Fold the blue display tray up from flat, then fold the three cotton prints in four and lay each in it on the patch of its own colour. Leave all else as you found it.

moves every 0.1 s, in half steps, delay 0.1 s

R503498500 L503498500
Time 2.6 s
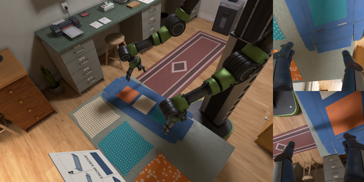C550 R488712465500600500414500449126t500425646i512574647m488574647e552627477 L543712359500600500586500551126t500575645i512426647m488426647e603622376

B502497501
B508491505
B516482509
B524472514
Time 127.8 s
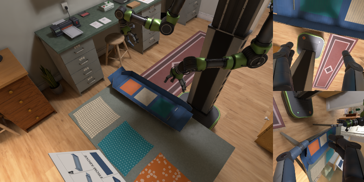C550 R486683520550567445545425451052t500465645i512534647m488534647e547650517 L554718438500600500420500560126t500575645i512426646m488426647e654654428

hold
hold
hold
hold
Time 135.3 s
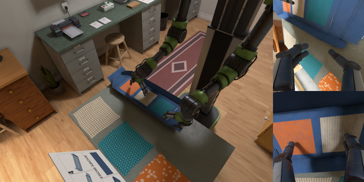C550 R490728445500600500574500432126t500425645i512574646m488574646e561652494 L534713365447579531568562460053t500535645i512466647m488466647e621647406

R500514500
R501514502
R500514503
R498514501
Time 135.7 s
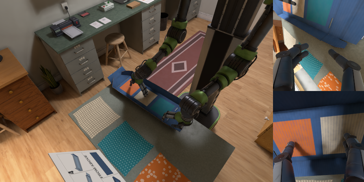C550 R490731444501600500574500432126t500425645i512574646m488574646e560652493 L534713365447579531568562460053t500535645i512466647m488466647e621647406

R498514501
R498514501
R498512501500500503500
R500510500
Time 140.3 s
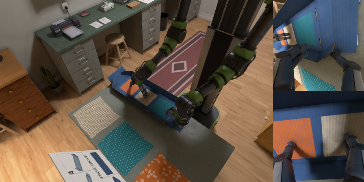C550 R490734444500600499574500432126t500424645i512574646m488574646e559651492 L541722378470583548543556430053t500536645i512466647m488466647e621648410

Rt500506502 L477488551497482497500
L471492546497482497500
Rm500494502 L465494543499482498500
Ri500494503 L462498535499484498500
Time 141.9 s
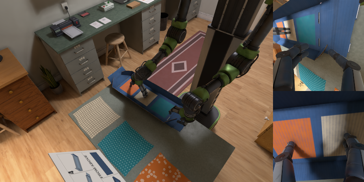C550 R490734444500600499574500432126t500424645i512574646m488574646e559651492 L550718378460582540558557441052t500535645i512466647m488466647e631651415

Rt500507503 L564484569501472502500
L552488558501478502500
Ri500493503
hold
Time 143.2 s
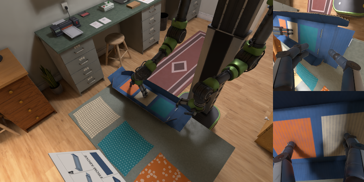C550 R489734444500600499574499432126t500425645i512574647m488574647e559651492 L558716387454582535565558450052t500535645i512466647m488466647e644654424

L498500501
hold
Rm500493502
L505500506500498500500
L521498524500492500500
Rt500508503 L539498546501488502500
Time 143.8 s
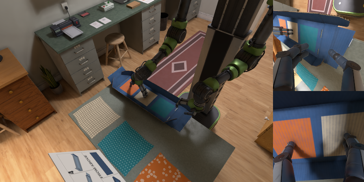C550 R490734444500600499574499432126t500425645i512574647m488574647e559651492 L559716388454582534565558451052t500535645i512466647m488466647e645654425

L550498559501484502500
L555498568501482502500
Ri500492503 L554502570501480502500
L548508569501478502500
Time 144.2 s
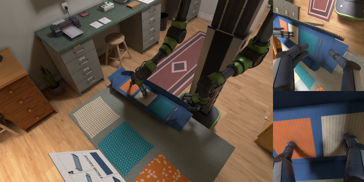C550 R490733444500600499574500432126t500425645i512574647m488574647e559651492 L568716398450581530569558457052t500535645i512466647m488466647e657654432

L540518566501478502500
L528532555501480502500
L511552535
Rt500508504 L495562512
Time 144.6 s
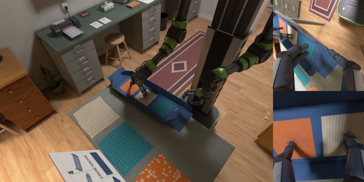C550 R490733444500600499574500432126t500425645i512574647m488574647e559651492 L573720407446581524573559465052t500535645i512466647m488466647e667652436

L481554490
L474532475
Rt500508503m500494502 L470508468500500497500
L467492468499502496500
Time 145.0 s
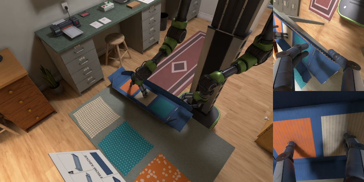C550 R490733444500600499574500432126t500425646i512574647m488574647e559651492 L570726405446581524573559466052t500535645i512466647m488466647e662653434

L464482470499504496500
L460478474497506497500
L453478479497506497500
L449478486497506497500
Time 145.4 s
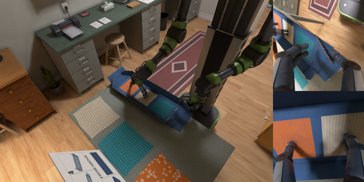C550 R490733444500600499574500432126t500425646i512574647m488574647e559651492 L563723400449582525573557464053t500535645i512466647m488466647e655654431

L446480496497508497500
L447484503499508496500
Rt500508502 L447486511499510496500
L447490518499512496500
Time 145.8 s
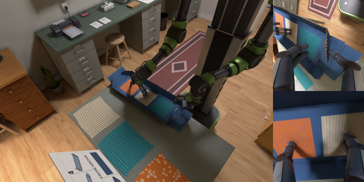C550 R490733444500600499574500432126t500425646i512574647m488574647e559651492 L556721400451583526573556460053t500536645i512466647m488466647e648654427

L452494527497514497500t500500501
L456496532497514497500
Rt500508503 L463500534499512498500
L477502525499508498500
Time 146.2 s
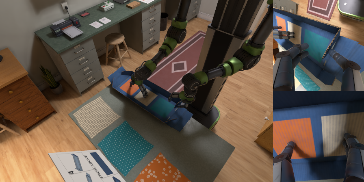C550 R489734444500600499574499432126t500425645i512574647m488574646e559651492 L548720405455584529571554454053t500536646i512466647m488466647e642654425

L506500498500498500500
L538500470503488503500t500499499
Rt500508504 L569508457504482505500
R504516502 L583512459505482509500
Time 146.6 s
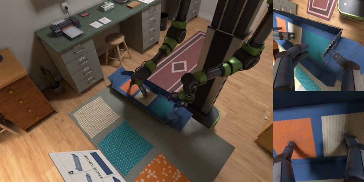C550 R489734444500600499574499432126t500425645i512574647m488574646e559651492 L552720402453584528572555457053t500535646i512466647m488466647e645654426

L580508464507490515500
Ri500491502 L568498466510498521500
L558492466514504525500
L552492466514506525500
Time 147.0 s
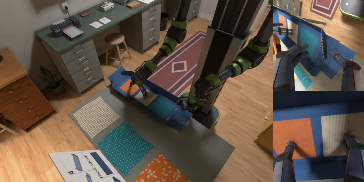C550 R490733444500600499574500432126t500425646i512574646m488574646e559651492 L564721396444577531567564463052t500535645i512466647m488466647e655654431

Ri500492503 L554500465514504525500
L557506462512500524500
L559512461511496522500
Rm500494503 L554514465508494519500
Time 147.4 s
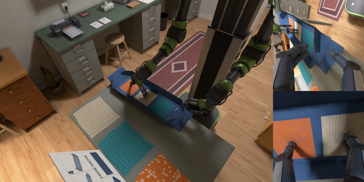C550 R490733444500600499574500432126t500425646i512574646m488574646e559651492 L572721390435566537558575468052t500535645i512466647m488466647e658653436

Rt500509503 L537510476506496513500
L520506486
hold
Rm500494502
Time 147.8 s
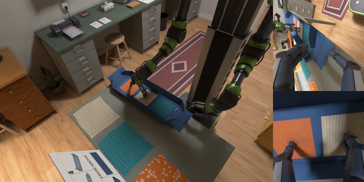C550 R490733444500600499574500432126t500425645i512574646m488574647e559651492 L577722387430561538553579471052t500535645i512466647m488466647e657653438

hold
Ri500492504
L506514498503502503500
L518532493506506510500
L518550493508506512500
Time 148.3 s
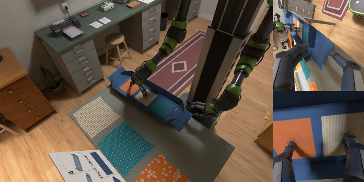C550 R489733444500600499574499432126t500425646i512574647m488574647e559651492 L579724387429558540551581471052t500535645i512466647m488466647e657653437

L510560497
Rt500508503 L495558507
Ri500493502 L482548516
L471532522
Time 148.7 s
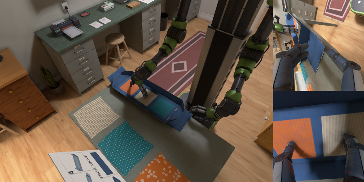C550 R490733444500600499574499432126t500425645i512574647m488574647e559651492 L578732387428555542548583472052t500535645i512466647m488466647e654654435

L467518526
L470506523
L476498518
Rm500494501 L485490513
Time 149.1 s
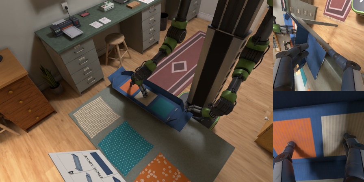C550 R490733444500600499574500432126t500425645i512574647m488574647e559651492 L574734391428556542548583472052t500535645i512466647m488466647e654654434

L492486506
L495480504
Rm500495502 L497474500499502498500
L497468500
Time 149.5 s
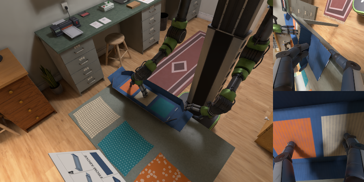C550 R489733444500600499574500432126t500425645i512574647m488573646e559651492 L573731391429556542548583471053t500535645i512466647m488466647e655654435

Rm500496502 L496464498497502497500
Rm500496502 L493462501497502497500
L490460501496502495500
L486458502498502494500
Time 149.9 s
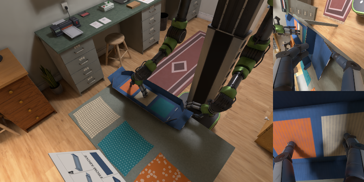C550 R489733444500600499574500432126t500425645i512574647m488573647e559651492 L572726391430558541550581470053t500536645i512466647m488466647e656654436

Rm500496502 L481454503498502494500
Ri500493502 L477454507496502493500t500499500
L472454511494502490500t500498500
L468456514492502488500
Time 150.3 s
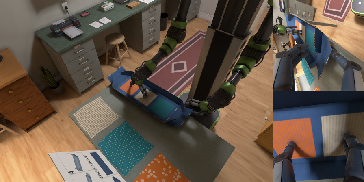C550 R489733444500600499574500432126t500425645i512574646m488573647e559651492 L569719392433562541553579468055t500538646i512466647m488466647e657654435

Rm500497501 L465458517491502487500t500497500
L463462521492504488500t500496500
L460464524494504490500
L459468529495506491500t500496500
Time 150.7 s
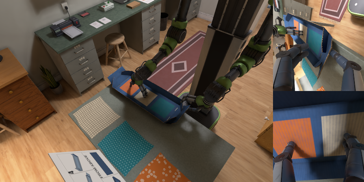C550 R489733444500600499574500432126t500425645i512574646m488573647e559651492 L564713395438568539558573463054t500537646i512466647m488466647e656654433

Rt500507503 L461472531496506493500t500496500
L470480526
L480488517
hold
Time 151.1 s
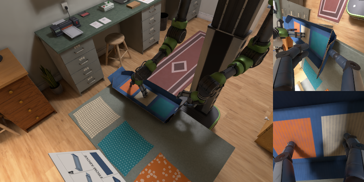C550 R489733444500600499574500432126t500425646i512574646m488573647e559651492 L559709399441571539559571461053t500535646i512466647m488466647e654654431

Ri500494503
Rm500498501
Lt500497499
L495500504499500498500
L482496513497502497500
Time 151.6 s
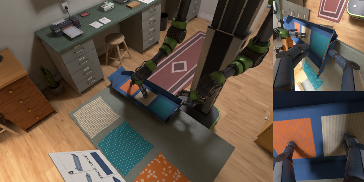C550 R489733444500600499574500432126t500425646i512574647m488574647e559651492 L559709400441571539559571461052t500535646i512466647m488466647e654654430

L468492522497504497500
L462492530497506497500
L460494534497506497500
L462498532496506495500t500499500
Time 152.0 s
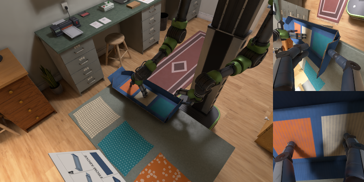C550 R489733444500600499574500432126t500425646i512574647m488574647e559651492 L555708403443572539559569458052t500534645i512466647m488466647e651654429

Rm500498501 L465502533
L466504528
L474506525
Ri500493502 L483504517t500498500
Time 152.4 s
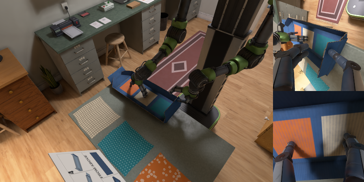C550 R489733444500600499574500432126t500425646i512574647m488574647e559651492 L549708408446574539560567456053t500536645i512466647m488466647e648654427

L489504509
L494502505
Rm500499501 L502500499t500497500
Ri500494502 L518496484
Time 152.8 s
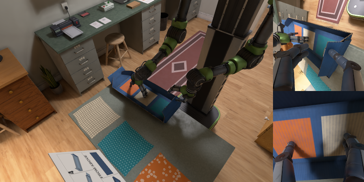C550 R489733444500600499574500432126t500425646i512574647m488574647e559651492 L548709409446574539560567456054t500536645i512466647m488466647e647654427

L534496469503498503500
L549498456504494505500t500497500
Rt500507502 L555506451505492506500
Rm500498500 L558514448505492506500
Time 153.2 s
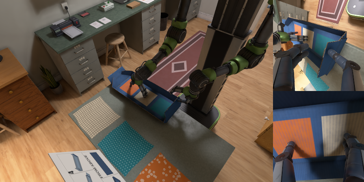C550 R489733444500600499574500432126t500425646i512574646m488574647e559651492 L554708403443573539559569458050t500533645i512466647m488466647e651654429

L555524451505492509500t500501500
L551530454506492510500
L546536458506494510500
L541540465508494512500t500501500
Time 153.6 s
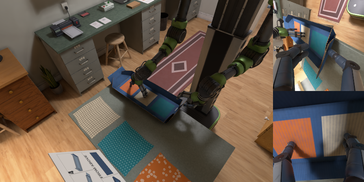C550 R489734444500600499574500432126t500425645i512574646m488574646e559651492 L562711396439569539558573463051t500534645i512466647m488466647e655654432

L538536465506496510500t500501500
Ri500493503 L541522465503498503500
L541496462497500497500t500501500
Rt500506503 L535462467
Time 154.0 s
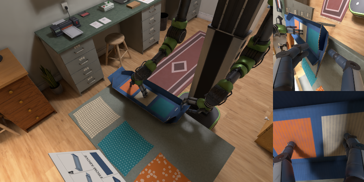C550 R489734444500600499574500432126t500425645i512574646m488574646e559651492 L569716389435565540555576466052t500535645i512466647m488466647e655654434

L524436479
Rm500498501 L506420495
L492424506
L488446510
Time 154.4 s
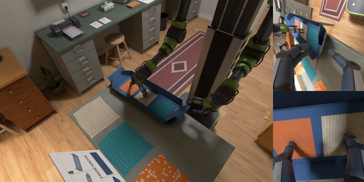C550 R489733444500600499574500432126t500425646i512574647m488574646e559651492 L572707387436566539556575465052t500535645i512466647m488466647e656654434

hold
hold
hold
hold
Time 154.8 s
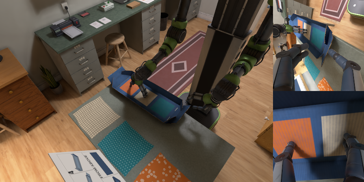C550 R489733444500600499574500432126t500425646i512574647m488574647e559651492 L571702388436566539556575465052t500535645i512466647m488466647e656654434

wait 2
R504516502
R504514502
Rm500499501
R501514502
R502514499
R499514496
R496514493
R492514488501502502500i500494502
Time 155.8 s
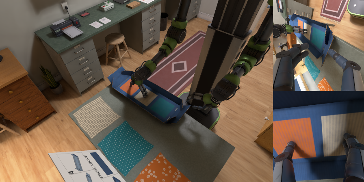C550 R489733444500600500574500432126t500425646i512574647m488574647e558651492 L571702388436566539556575465052t500535645i512466647m488466647e656654434

R490514482501504502500
R489514481
R488512479500504500500
R487512482500504500500
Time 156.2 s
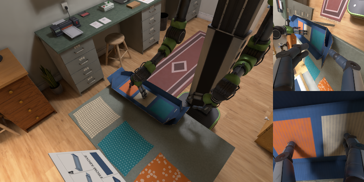C550 R488733442500600500573500431126t500425646i512574646m488574647e556650489 L571702388436566539556575465052t500535645i512466647m488466647e656654434

R489512483
R490512485
R492514488500502500500
hold
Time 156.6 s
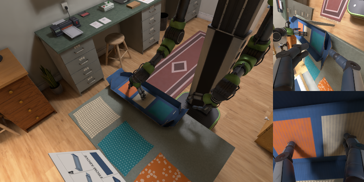C550 R486733439500600500572500430126t500425646i512574647m488574647e554649487 L571702388436566539556575465052t500535645i512466647m488466647e656654434

R497514497500502500500t500505502
hold
Rm500498500
hold
Rm500497500
L494500500499504498500
L481496503495514497500
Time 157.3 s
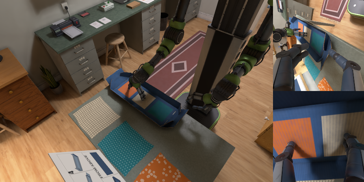C550 R486733439500600500572500430126t500425646i512574646m488574646e553649486 L571702388436566539556575465052t500535645i512466647m488466647e656654434

L470492505491524492500
R499512498m500498502 L458490507489532491500
Rt500505501 L456490506488536489500
L454490508488538489500
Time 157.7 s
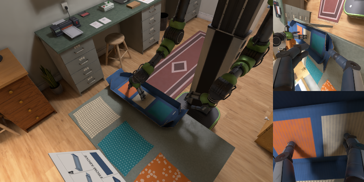C550 R486733439500600500572500430126t500425646i512574646m488574646e553649486 L565701389446571545553570452052t500535645i512466647m488466647e651654429

L455490509487538488500
Rm500497501 L454488508485538489500
Rt500504502i500493503 L455488509487538490500
L455488509488538489500
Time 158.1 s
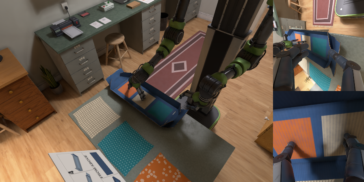C550 R486734439500600500572499430126t500425645i512574646m488574646e553649486 L560699390459577549547564439052t500535645i512466647m488466647e643654423

L455488509488538489500
L455488509487538488500
L455490509487538490500
L459498511484536493500
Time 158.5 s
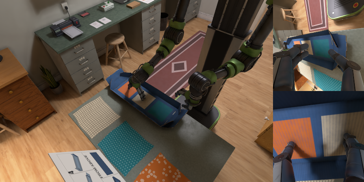C550 R486733439501600500572499430126t500425645i512574647m488574647e553649486 L553698392474582550536557426052t500535645i512466647m488466647e634652419

L465504514483536499500
Rt500504502i500494502 L467510517481536503500
L469512519481536503500
L469514519480536504500
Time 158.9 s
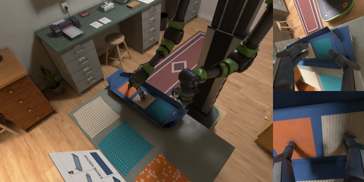C550 R486733439501600500572500430126t500425645i512574647m488574647e553649486 L547699394486588546518548414052t500535645i512466647m488466647e629651419

Rt500505502 L469514519480536504500
L470516520480536504500
L470514520480536504500
L470514520481536506500
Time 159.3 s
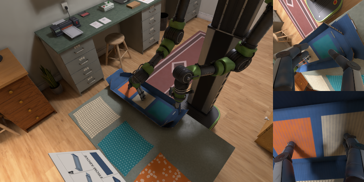C550 R486733439500600500572500430126t500425645i512574647m488574646e553649486 L543701397492592539501539408052t500535645i512466647m488466647e627651420

Rt500504502 L470514520483536504500
L470516520483536504500
L470516520480536504500
L470516520480536504500
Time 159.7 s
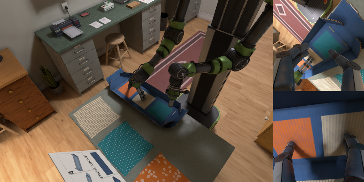C550 R486733439500600500572500430126t500425646i512574647m488574646e553649486 L538703399497595531482530406052t500535645i512466647m488466647e626651422

Rm500497501 L470514520480536504500
Rm500497502 L470514520480536504500
L470514520483536504500
L470514520481536506500
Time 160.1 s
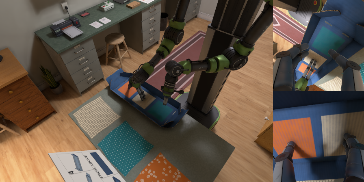C550 R486733439500600500572500430126t500425646i512574647m488574647e553649486 L533706402500598520463519409052t500535645i512466647m488466647e624650423

Rm500496501 L471516519483536504500
L473516520480536504500
L471516519480536504500
L471516522480536504500
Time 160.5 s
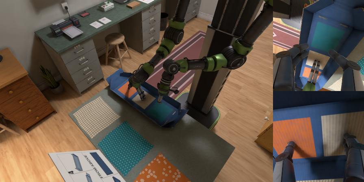C550 R486733439500600500572500430126t500425646i512574647m488574647e553649486 L529708405501600510445509417052t500535645i512466647m488466647e623650425

L473514518483534504500
hold
Ri500495502 L491504505494512502500
L497502503
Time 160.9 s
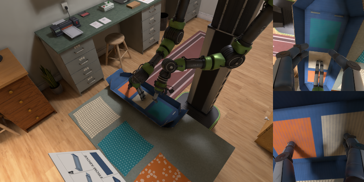C550 R486733439500600500572500430126t500425646i512574647m488574646e553649486 L525710408500600500431500427052t500535645i512466647m488466647e623650426

hold
hold
hold
Lt500506501i500494501m500494501
Lt500526501i500474501m500474501
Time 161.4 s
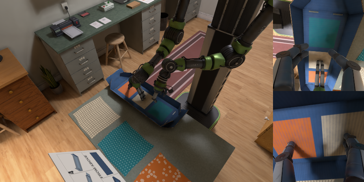C550 R486733439500600500572500430126t500425646i512574647m488574646e553649486 L525710408500600500431500428055t500536646i512465647m488465647e623650426

Lt500550493i500456495m500456495
Rt500504501 Lt500557482i500445484m500445484
Lt500541482i500458483m500458483
Lt500522486i500473485m500473485
